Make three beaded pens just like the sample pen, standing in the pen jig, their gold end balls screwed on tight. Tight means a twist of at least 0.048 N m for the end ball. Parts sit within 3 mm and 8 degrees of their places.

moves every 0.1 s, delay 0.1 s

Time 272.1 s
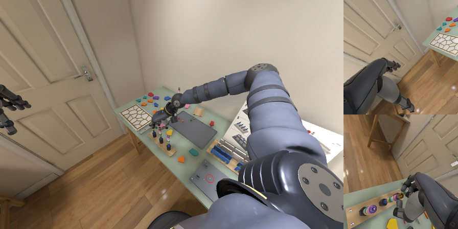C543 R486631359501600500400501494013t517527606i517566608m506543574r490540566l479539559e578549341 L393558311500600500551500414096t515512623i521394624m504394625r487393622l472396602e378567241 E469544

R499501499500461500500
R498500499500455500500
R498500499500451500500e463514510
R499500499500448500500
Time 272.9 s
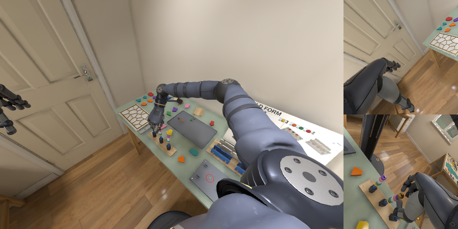C543 R486631358500600500489500401013t517527606i517566608m506543574r490540566l479539559e550561346 L394558311500600500551500414096t515512623i521394624m504394625r487393622l472396602e378566241 E469544

R501500500501448499500e457496498
R502501499501448499500
R501500500501448499500e472492496
R501500501501463499500
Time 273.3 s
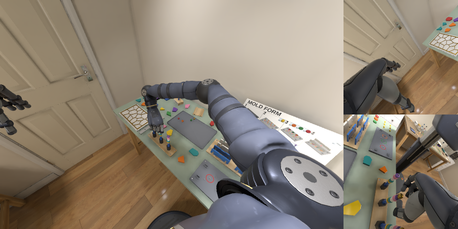C543 R486631357499600499553500415013t517527606i517566608m506543574r490540566l479539559e535559345 L393558311500600500551500414096t515512623i521394624m504394625r487393622l472396602e378566241 E469544

R501499501502484499500
R501500501502496499500
R501500501
R500500501500500500500t500501501i500498500
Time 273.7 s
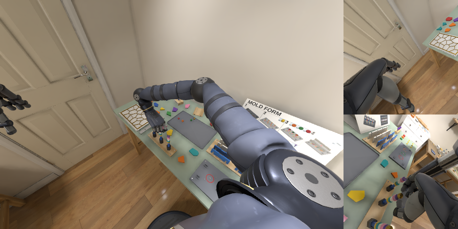C543 R486631357500600500572500431013t517527606i517566608m506543574r490540566l479539559e533558345 L393558311500600500551500414096t515512623i521394624m504394625r487393622l472396602e378566241 E469544

Rt500505501i501494500
hold
Rt500504500i501494500
Ri500494500
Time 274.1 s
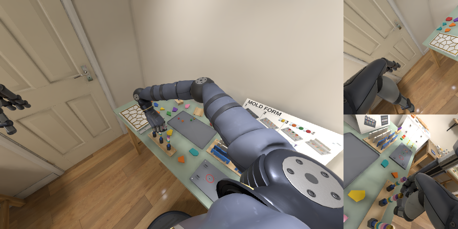C543 R486631358500600500572500431006t517532607i518561608m506543574r490540566l479539559e533558345 L393558311500600500551500414096t515512623i521394624m504394625r487393622l472396602e378566241 E469544

Ri500494499
Rt500498499i500499499
Rt501502498i501498498m500500498r500500498l500500498
R500500500500501500500m500500497r500500497
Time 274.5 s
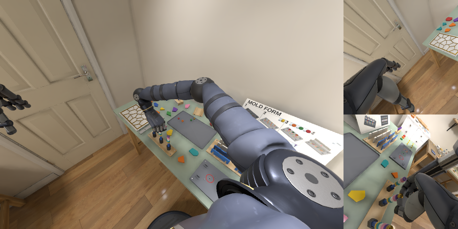C543 R486631358500600500572500431005t517531606i518558608m506543573r490540565l479539559e533558345 L393558311500600500551500414096t515512623i521394624m504394625r487393622l472396602e378566241 E469544

R500500500500515500500t501504498i501496498m500500497r500500497l501500497
R500500500500536500500t500503499m500500497r500500497
R500500501500548500500m500500497r500500497l501501498e525505503
R500500502500551500500i500495498m500500497r500500497l500500498
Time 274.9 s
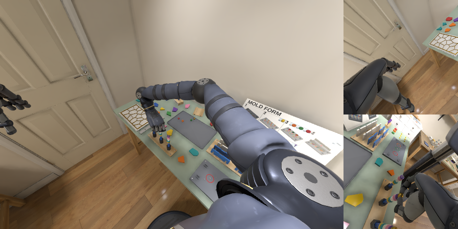C543 R486631358500600500544500410003t518533606i519558608m506543570r490540562l479539556e539560346 L394558311500600500551500414096t515512623i521394624m504394625r487393622l472396602e378566241 E469544

R501500501500552500500m500500497r500500497l500500498e538499503
R501500501500552501500
R500499501500552501500m500501498r500501498l500501498
R501500501500552501500e551498495
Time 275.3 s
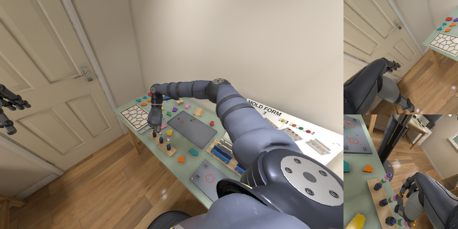C543 R486631358501600500470501405002t518533606i518558608m506543566r490540559l479540554e557561346 L393558311500600500551500414096t515512623i521394624m504394625r487393622l472396602e378567241 E469544

R501500501500552501500
R501499501500552501500m500500499r499502499l500501499e545488491
R501499500500548501500
R501499499500543501500
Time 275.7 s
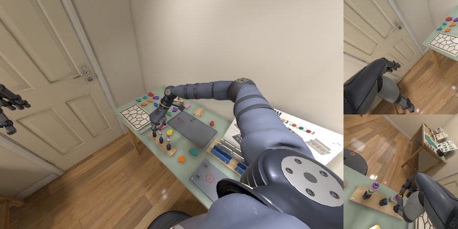C543 R486630359501600500413501451003t518533606i518558608m506544565r490542557l478541552e574556343 L393557311500600500551500414096t515512623i521394624m504394625r487393622l472396602e378566241 E469544

R501500500500539500500
R501500500501533500500e509479496
R501500499501528501500
R501500499500526501500e502485498
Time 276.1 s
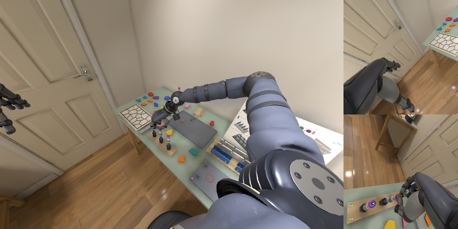C543 R487631359501600500400501503003t518533606i518558608m506544565r490542557l478541552e580548341 L393558311500600500551500414096t515512623i521394624m504394625r487393622l472396602e378566241 E469544

R501500498499525500500e505499498
R500500499499527500500i501496498e508514498
R500500500500530500500t500501499m500500501r500500501l500500501e509527498
R501500501501532500500
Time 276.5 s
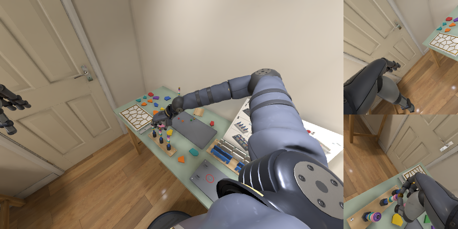C543 R487632358500600499409501541003t517533606i518558608m506544565r490542557l478541552e583553340 L393558311500600500551500414096t515512623i521394624m504394625r487393622l472396602e378567240 E469544

R501500501501537500500t500502498
R500500500501544500500
R500500499500549500500m500500499r500500499
R500500499500551500500e462509512
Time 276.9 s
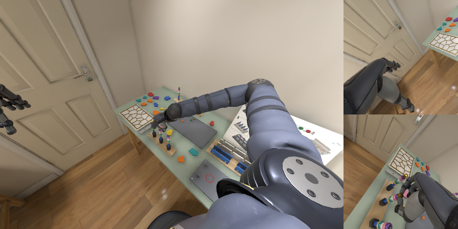C543 R487631359499600499455500589003t517534606i519558608m506544565r490542558l478541553e577560342 L393558311500600500551500414096t515512623i521394624m504394625r487393622l472396602e378566241 E469544

R500500499500552499500i501495498
R500500499500552499500
R500500498500552499500e453513506
R500500498500552498500
